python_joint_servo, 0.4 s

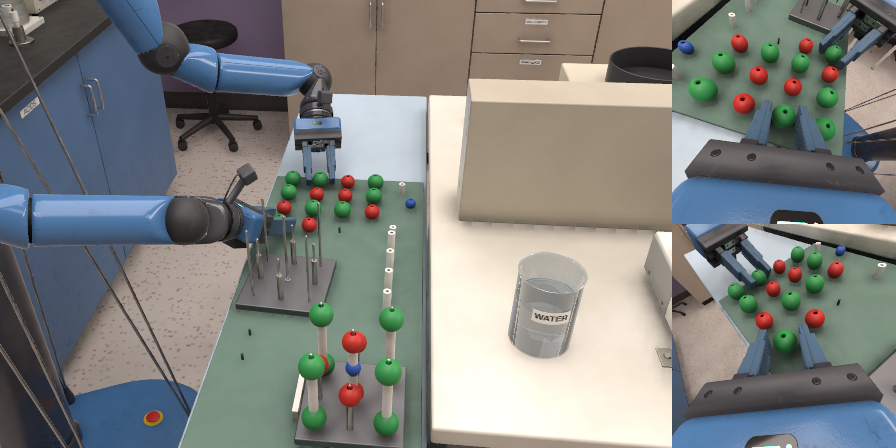R joints -29 -3 80 58 -33 111, 457 111 31, 44 77 -47, 87 -50 0, 41. L joints 32 18 58 52 -96 68, 502 272 31, 20 -80 -57, -97 -25 0, 35. Torso joints 843. Base. Camera 752 -860 714, -16 81 -57, 98 18 -2
right.servo_j([-0.506, -0.051, 1.394, 1.015, -0.571, 1.932])
right.gripper.move(0.041)
left.servo_j([0.556, 0.306, 1.017, 0.906, -1.671, 1.192])
left.gripper.move(0.035)
torso.move(0.843)
base.move(0.000, 0.000, 0.000)

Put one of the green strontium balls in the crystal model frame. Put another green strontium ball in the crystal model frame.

right.servo_j([-0.506, -0.050, 1.393, 1.014, -0.571, 1.933])
right.gripper.move(0.021)
left.servo_j([0.556, 0.306, 1.016, 0.906, -1.670, 1.192])
left.gripper.move(0.021)
